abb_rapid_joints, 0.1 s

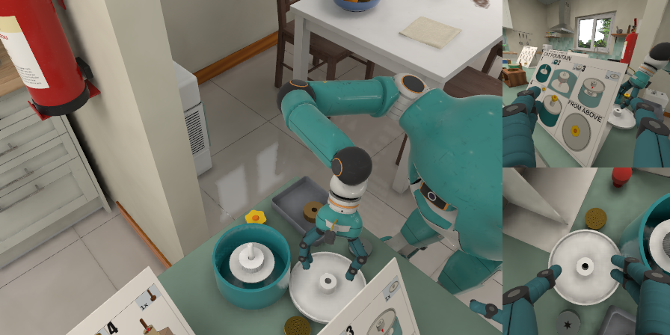R joints 132 39 -67 96 -91 84 -46, 511 95 951, 27 28 -92, 70 -72 -1, 72, tips 0 -45 145, 12 44 147, -12 44 147. L joints 46 48 69 128 -81 92 -93, 421 377 1079, 80 -59 -7, -59 -81 5, 126, tips 0 75 145, 12 -74 147, -12 -74 147. Torso joints 315. Base. Camera 799 454 1743, -23 -64 -73, -92 39 -5
T_ROB_R: MoveAbsJ [131.9,39.3,-66.5,96.4,-90.7,83.9,-45.8], vmax, fine, tool0;
T_ROB_R: g_MoveTo 72.0;
T_ROB_R: Set_thumb [0.0,-45.1,145.3];
T_ROB_R: Set_index [11.5,44.0,146.9];
T_ROB_R: Set_middle [-11.5,44.0,146.8];
T_ROB_L: MoveAbsJ [46.2,48.3,68.6,128.0,-81.1,91.8,-92.5], vmax, fine, tool0;
T_ROB_L: g_MoveTo 126.1;
T_ROB_L: Set_thumb [0.0,75.2,145.4];
T_ROB_L: Set_index [11.5,-74.1,146.5];
T_ROB_L: Set_middle [-11.5,-74.1,146.5];
Set_torso [315.5];
Set_base [0.0,0.0,0.0];

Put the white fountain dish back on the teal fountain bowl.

T_ROB_R: MoveAbsJ [130.1,39.1,-67.5,98.6,-92.7,82.4,-44.4], vmax, fine, tool0;
T_ROB_R: g_MoveTo 72.4;
T_ROB_R: Set_thumb [0.0,-45.9,145.1];
T_ROB_R: Set_index [11.5,45.0,146.9];
T_ROB_R: Set_middle [-11.5,43.8,146.6];
Set_base [0.0,-0.1,0.0];
